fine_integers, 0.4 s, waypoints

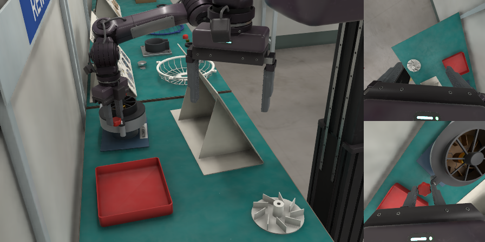R 511 -292 914, 0 0 -100, -75 -66 0, 35. L 344 237 1208, 0 0 -100, 82 -57 0, 110. Base. Camera 562 795 1514, -20 -84 -50, -97 26 -4
51141,-29169,91358,-28647,12858,76,3476,34430,23657,120770,27862,14514,7,11000,0,0,0

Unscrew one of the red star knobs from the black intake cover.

53279,-27071,88111,-21380,23096,18,22,34427,23695,120767,27852,14510,9,11000,-9,12,0
